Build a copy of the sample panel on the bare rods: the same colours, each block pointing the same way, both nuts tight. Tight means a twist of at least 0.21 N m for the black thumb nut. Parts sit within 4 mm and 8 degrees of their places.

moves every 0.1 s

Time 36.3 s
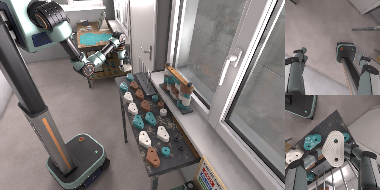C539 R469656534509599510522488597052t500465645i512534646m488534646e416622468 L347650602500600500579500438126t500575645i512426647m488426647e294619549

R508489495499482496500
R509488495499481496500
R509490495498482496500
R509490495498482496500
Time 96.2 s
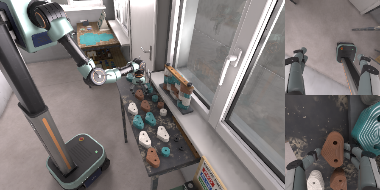C539 R496687490500600500598500521055t500462645i512534647m488534647e440616434 L347650602500600500579500438126t500575645i512426647m488426647e294619549

Rt500523494i500485496m500485496
Rt500524494i500484496m500484496
Rt500524494i500483496m500483496
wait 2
R499492499500499500500
R499485499500498500500
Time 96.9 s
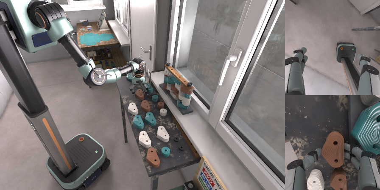C539 R496685489500600500597500522052t500464645i512533646m488533646e440616434 L347650602500600500579500438126t500575645i512426647m488426647e294619549

R498478500501494499500
R498472501501490499500
R498469501500486499500
R497472502500484499500
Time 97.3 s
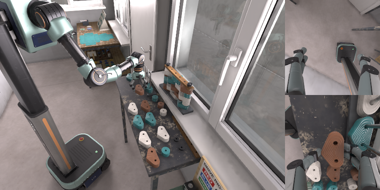C539 R495674490501600501593499537052t500464645i512533646m488533646e442614430 L347650602500600500579500438126t500575645i512426647m488426647e294619549

R497475503501482498500
R498478504501481498500
R499481504500481498500
R499483504500481499500
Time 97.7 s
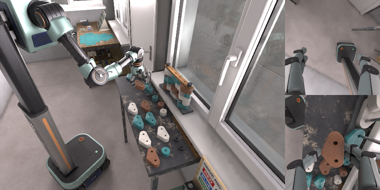C539 R495666492504600502579496561052t500464645i512533646m488533646e443613428 L347650602500600500579500438126t500575645i512426647m488426647e294619549

R498484504500481499500
R498485504500482498500
R498486504500482498500
R498486503500481498500
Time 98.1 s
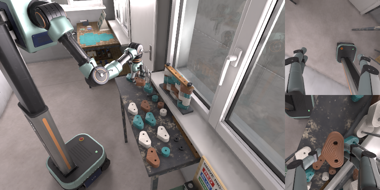C539 R494660494505600503559494580052t500464645i512533646m488533646e445612428 L347650602500600500579500438126t500575645i512426647m488426647e294619549

R498487503500482498500
R499488504500482498500
R499488504500482498500
R498487504499481498500
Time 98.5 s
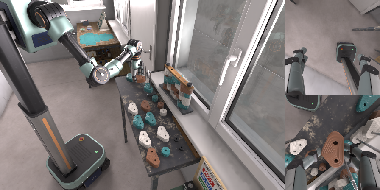C539 R494656496507600505535493593052t500464645i512533646m488533646e446612428 L347650602500600500579500438126t500575645i512426647m488426647e294619549

R498488504499481498500
R499489504499481497500
R499489504499482497500
R499489504499482498500
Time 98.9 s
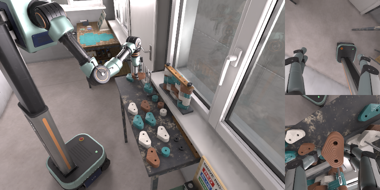C539 R494652497509599505512494599052t500464645i512533646m488533646e446612430 L347650602500600500579500438126t500575645i512426647m488426647e294619549

R499490504499481498500
R499490504499481498500
R499490504499482498500
R499491504499482498500
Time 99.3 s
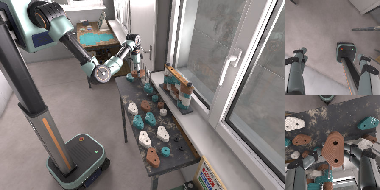C539 R495648500511599506481496598052t500464645i512533646m488533646e447612431 L347650602500600500579500438126t500575645i512426647m488426647e294619549

R499491504499482498500
R500490504499482498500
R500490505499481498500
R500491505498481498500
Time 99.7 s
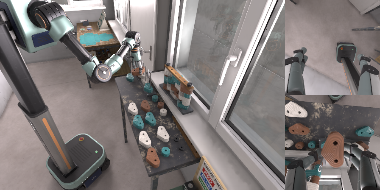C539 R495645502511599508455498589052t500464645i512533646m488533646e447612433 L347650602500600500579500438126t500575645i512426647m488426647e294619549

R501491505498482497500
R502491505498482497500
R502491505498481498500
R502492505498482499500
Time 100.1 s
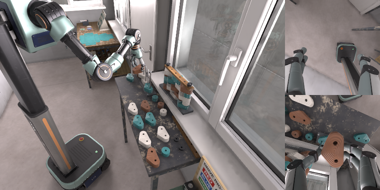C539 R496642505512599508432503574052t500464645i512533646m488533646e448612437 L347650602500600500579500438126t500575645i512426647m488426647e294619549

R503491505498482499500
R503491505498481498500
R503492505498482498500
R504492505498482499500
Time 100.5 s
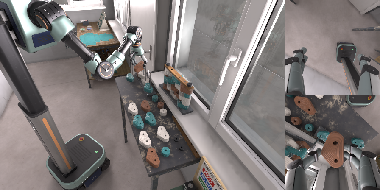C539 R498639507512599508415506553052t500464645i512533646m488533646e449611441 L347650602500600500579500438126t500575645i512426647m488426647e294619549

R505493505497482499500
R505493506497481499500
R506493507497481500500
R507494506498482500500
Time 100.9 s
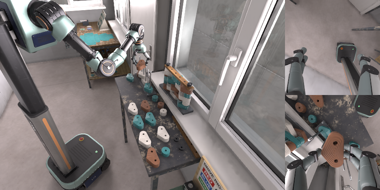C539 R501637510510599507404508527052t500464645i512533646m488533646e451610446 L347650602500600500579500438126t500575645i512426647m488426647e294619549

R508495506498482500500
R509495506497482501500
R510495507497482501500
R511496507497482501500
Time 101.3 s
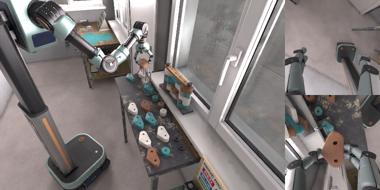C539 R505635513507600505400507501052t500464645i512533646m488533646e453608452 L347650602500600500579500438126t500575645i512426647m488426647e294619549

R512498507497482502500
R513499507497482503500
R512502506497484503500
R510504505497487503500
